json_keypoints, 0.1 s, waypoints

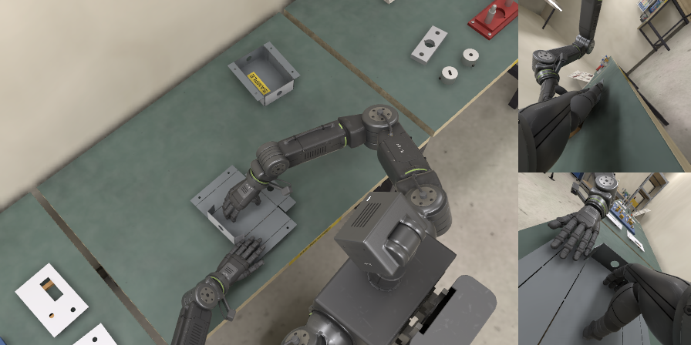R 467 -30 884, 1 1 -100, 25 97 1, 71, tips 12 -4 104, 17 79 105, 3 81 104, -10 81 102, -24 82 89. L 369 84 837, 5 -38 -92, -4 92 -39, 25, tips 46 -87 62, 23 -121 81, 4 -129 85, -15 -122 82, -29 -102 73. Base. Camera -40 461 2469, 31 -34 -89, -75 -66 -1
{"right": {"points": [465.6, -30.9, 1003.8, 455.6, -73.8, 883.3, 478.4, 14.2, 884.4], "thumb": [11.8, -3.5, 104.4], "index": [17.1, 78.9, 105.4], "middle": [2.6, 81.1, 104.5], "ring": [-10.4, 81.5, 102.2], "little": [-23.7, 81.7, 89.0]}, "left": {"points": [362.4, 130.1, 947.7, 367.9, 104.8, 828.4, 369.5, 63.2, 845.8], "thumb": [46.2, -87.2, 62.3], "index": [22.9, -121.3, 80.8], "middle": [4.1, -128.5, 85.5], "ring": [-14.7, -122.3, 81.6], "little": [-28.7, -102.2, 73.3]}, "base": [0.0, 0.0, 0.000]}

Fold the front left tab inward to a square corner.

{"right": {"points": [466.8, -32.7, 988.4, 456.9, -69.1, 868.3, 476.8, 4.2, 868.5], "thumb": [12.9, 1.7, 105.4], "index": [17.9, 77.6, 105.9], "middle": [3.7, 80.3, 105.4], "ring": [-10.5, 81.3, 102.3], "little": [-23.6, 81.6, 89.1]}, "left": {"points": [369.3, 129.0, 948.2, 373.9, 103.9, 828.8, 375.3, 62.5, 846.0], "thumb": [47.7, -86.9, 62.2], "index": [23.0, -122.1, 79.4], "middle": [3.7, -128.9, 84.7], "little": [-33.1, -104.6, 70.1]}, "base": [-0.2, 0.2, 0.000]}
